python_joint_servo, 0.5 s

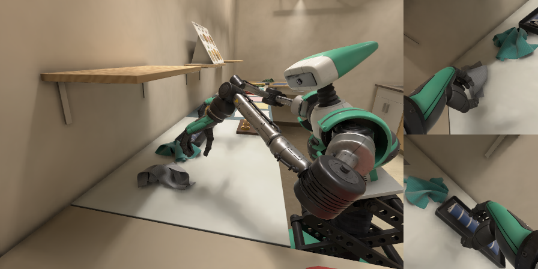R joints 114 51 -73 111 64 -78 50, 619 -132 113, 15 2 -99, 97 17 15, 56, tips 15 11 124, 21 83 125, 4 83 125, -12 83 122, -27 85 109. L joints 104 70 -57 117 73 -88 44, 561 267 114, 0 0 -100, -100 0 0, 32, tips 15 -23 124, 21 -70 125, 4 -70 125, -13 -70 121, -28 -73 109. Torso joints 80. Base. Camera 377 911 406, 25 -91 -33, -97 -26 0
right.servo_j([1.993, 0.892, -1.267, 1.944, 1.112, -1.359, 0.875])
right.gripper.move(0.056)
right.move_thumb(0.015, 0.011, 0.124)
right.move_index(0.021, 0.083, 0.125)
right.move_middle(0.004, 0.083, 0.125)
right.move_ring(-0.012, 0.083, 0.122)
right.move_little(-0.027, 0.085, 0.109)
left.servo_j([1.814, 1.219, -0.991, 2.047, 1.277, -1.535, 0.761])
left.gripper.move(0.032)
left.move_thumb(0.015, -0.023, 0.124)
left.move_index(0.021, -0.070, 0.125)
left.move_middle(0.004, -0.070, 0.125)
left.move_ring(-0.013, -0.070, 0.121)
left.move_little(-0.028, -0.073, 0.109)
torso.move(0.080)
base.move(0.000, 0.000, 0.000)

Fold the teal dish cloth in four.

right.servo_j([1.995, 0.888, -1.262, 1.952, 1.127, -1.372, 0.881])
right.move_middle(0.004, 0.082, 0.125)
right.move_little(-0.027, 0.084, 0.109)
left.move_middle(0.004, -0.071, 0.125)
left.move_little(-0.028, -0.072, 0.109)
